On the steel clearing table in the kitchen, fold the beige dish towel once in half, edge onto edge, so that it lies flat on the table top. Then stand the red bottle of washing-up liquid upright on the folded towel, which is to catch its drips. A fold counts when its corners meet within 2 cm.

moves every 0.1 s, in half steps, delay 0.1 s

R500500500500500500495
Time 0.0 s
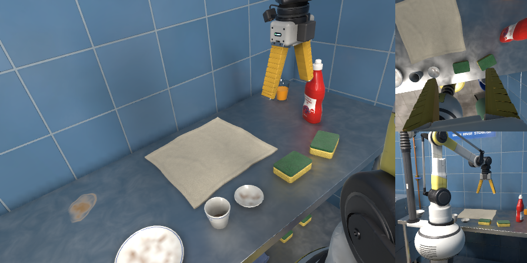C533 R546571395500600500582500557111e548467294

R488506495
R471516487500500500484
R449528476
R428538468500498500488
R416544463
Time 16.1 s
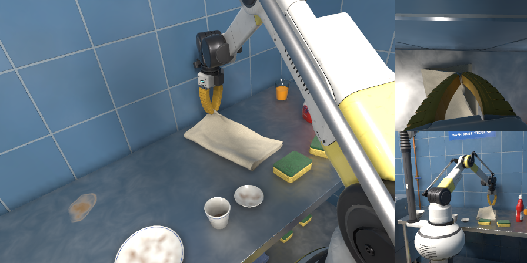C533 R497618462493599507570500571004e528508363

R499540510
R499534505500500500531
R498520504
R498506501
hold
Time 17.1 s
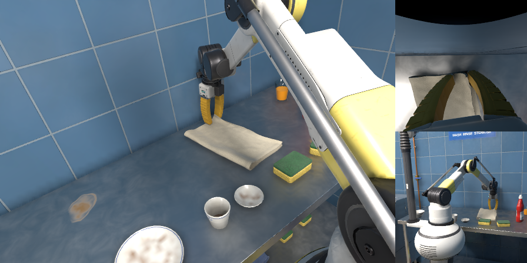C533 R497628465493600507571500570033e527515368

hold
hold
hold
hold
hold
R502480499
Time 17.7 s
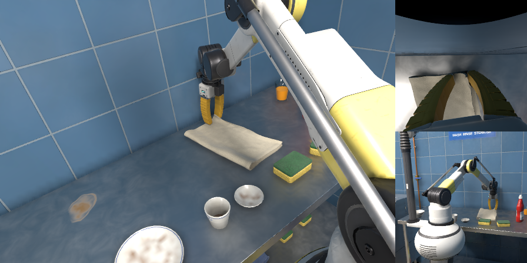C533 R497628465493600507571500570035e527515368

R505458497
R518436494
R530426492500500500506
R548422491499500498500
R564424490498500497512
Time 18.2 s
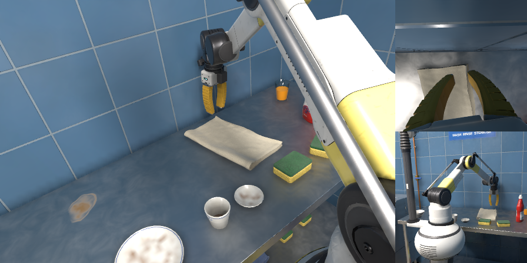C533 R502614464493600506571500570035e529508364

R576430491
R579434489496500498517
R581434488496500498500
R580434490497500495505
R577434490497500495500
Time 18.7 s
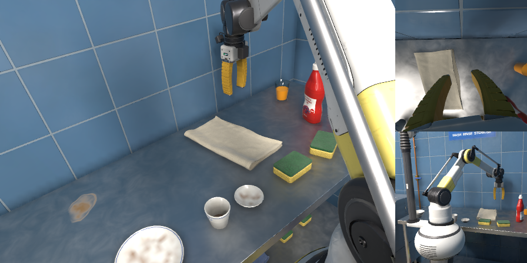C533 R524594461496600504571500570058e540495355

R577434490496500498505
R579436489496500498500
R582438489498500497505
R585442487497500495500
R590450487
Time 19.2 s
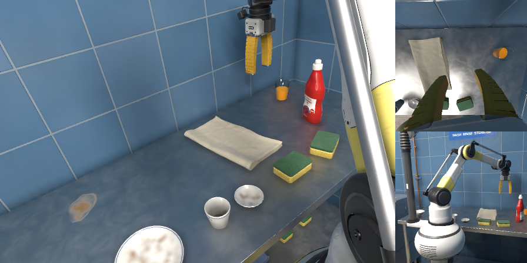C533 R546576458499600501571500570069e548489349

R595462488498500497500
R597472487
R598480485
R602488484
R599496486
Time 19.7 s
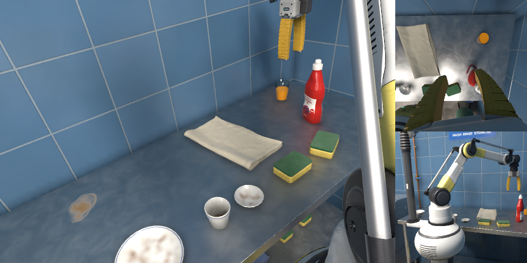C533 R569569455500600500571500570069e555487347

R590500487
R570502489
R549502492
R524502498
hold
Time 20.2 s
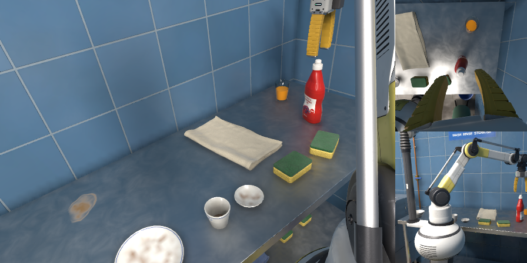C533 R588569453500600500571500570069e562487346

hold
hold
hold
hold
R496522498500500500497
R494544497
